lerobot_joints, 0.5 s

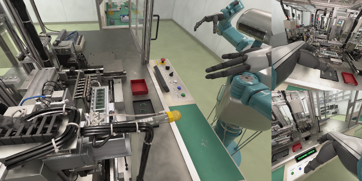R joints 112 40 -39 127 -91 89 -70, 408 -54 318, -1 77 -64, 100 -2 -3, 96, tips 15 -12 123, 21 106 124, 4 106 125. L joints 96 135 -12 114 110 -92 83, 227 494 389, 74 -20 -65, -31 -95 -6, 95, tips 39 -1 125, 22 -111 122, 4 -112 125. Torso joints 180. Camera 222 953 618, 43 -61 -66, -81 -59 1
{"right_j1.pos": 112.4, "right_j2.pos": 39.7, "right_j3.pos": -38.7, "right_j4.pos": 127.1, "right_j5.pos": -91.2, "right_j6.pos": 89.4, "right_j7.pos": -70.3, "right_grip.pos": 100, "right_thumb_x.pos": 15.0, "right_thumb_y.pos": -11.9, "right_thumb_z.pos": 123.1, "right_index_x.pos": 21.2, "right_index_y.pos": 105.6, "right_index_z.pos": 124.3, "right_middle_x.pos": 4.0, "right_middle_y.pos": 106.1, "right_middle_z.pos": 125.3, "left_j1.pos": 96.1, "left_j2.pos": 135.4, "left_j3.pos": -12.4, "left_j4.pos": 113.8, "left_j5.pos": 110.2, "left_j6.pos": -91.8, "left_j7.pos": 83.1, "left_grip.pos": 99, "left_thumb_x.pos": 38.6, "left_thumb_y.pos": -0.9, "left_thumb_z.pos": 125.3, "left_index_x.pos": 21.7, "left_index_y.pos": -110.5, "left_index_z.pos": 122.3, "left_middle_x.pos": 4.1, "left_middle_y.pos": -111.8, "left_middle_z.pos": 125.0, "t1.pos": 180.0}

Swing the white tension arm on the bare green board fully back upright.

{"right_j1.pos": 112.4, "right_j2.pos": 39.7, "right_j3.pos": -38.7, "right_j4.pos": 127.1, "right_j5.pos": -91.2, "right_j6.pos": 89.4, "right_j7.pos": -70.3, "right_grip.pos": 100, "right_thumb_x.pos": 15.0, "right_thumb_y.pos": -11.9, "right_thumb_z.pos": 123.1, "right_index_x.pos": 21.2, "right_index_y.pos": 105.6, "right_index_z.pos": 124.3, "right_middle_x.pos": 4.0, "right_middle_y.pos": 106.1, "right_middle_z.pos": 125.3, "left_j1.pos": 96.1, "left_j2.pos": 135.4, "left_j3.pos": -12.4, "left_j4.pos": 113.8, "left_j5.pos": 110.2, "left_j6.pos": -91.8, "left_j7.pos": 83.1, "left_grip.pos": 30, "left_thumb_x.pos": 59.6, "left_thumb_y.pos": -101.5, "left_thumb_z.pos": 76.0, "left_index_x.pos": 25.7, "left_index_y.pos": -138.8, "left_index_z.pos": 102.5, "left_middle_x.pos": 4.0, "left_middle_y.pos": -151.7, "left_middle_z.pos": 103.0, "t1.pos": 180.0}
